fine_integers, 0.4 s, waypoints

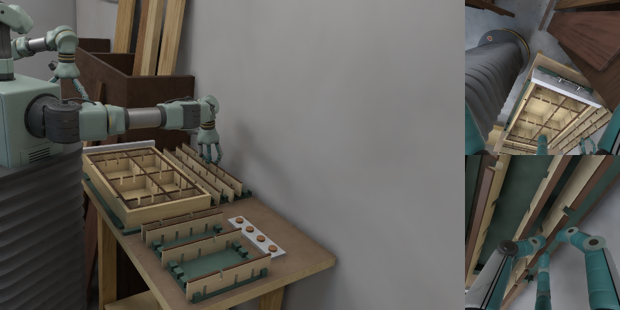R 663 -337 78, 12 -7 -99, 87 -48 14, 21, tips 0 -3 145, 22 15 147, -22 15 147. L 445 210 265, 0 -1 -100, 89 45 0, 142, tips 0 109 127, 95 -55 129, -95 -55 129. Base. Camera -691 -1046 715, 85 38 -37, 44 -89 11
66253,-33686,7804,26056,15309,1072,2103,0,-273,14458,2158,1517,14696,-2162,1521,14658,44472,20970,26466,16489,26706,-67,14210,0,10919,12702,9487,-5488,12902,-9489,-5484,12902,0,0,0

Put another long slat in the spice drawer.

66203,-33738,8817,26064,15309,1071,716,0,127,13958,2059,715,14596,-2062,722,14657,44458,20985,26470,16490,26704,-62,14210,0,10930,12690,9573,-5547,12802,-9575,-5543,12802,-23,-16,-1
